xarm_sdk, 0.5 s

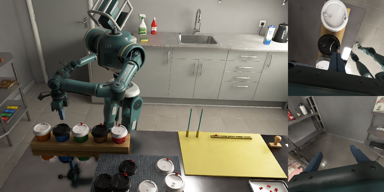R 362 -371 84, 93 0 -37, 0 -100 0, 89. L 536 226 164, 1 0 -100, -67 -74 0, 1. Base. Camera 858 1236 898, -57 -64 -52, -75 66 3
right.set_servo_cartesian([362.3, -371.3, 83.6, 179.5, -68.1, 0.6])
right.set_gripper_position(684)
left.set_servo_cartesian([536.4, 226.2, 164.1, -179.7, -0.2, -42.3])
left.set_gripper_position(6)
base.move(0.0, 0.0, 0.0)

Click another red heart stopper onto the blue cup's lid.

left.set_servo_cartesian([534.7, 227.0, 135.5, -179.7, -0.2, -42.3])
left.set_gripper_position(0)
base.move(-0.1, 0.0, 0.0)
